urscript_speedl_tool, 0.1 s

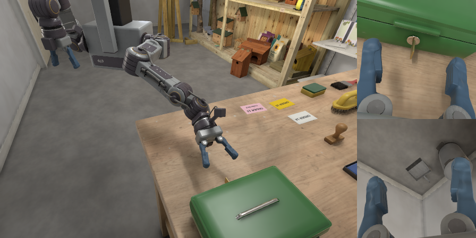R -401 269 670, 0 100 0, 97 0 -26, 72. L 112 416 358, 33 31 -89, -94 0 -35, 72. Base. Camera 491, 0 61 79, 100 0 0

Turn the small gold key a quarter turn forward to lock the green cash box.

speedl(in_tool([0.000, 0.000, 0.000, 0.00, 0.00, 0.00]), a=5) # right
rq_move(0) # right
speedl(in_tool([-0.051, -0.001, 0.080, 0.05, 0.00, -0.02]), a=5) # left
rq_move(92) # left
set_base([0.000, 0.000, 0.00])
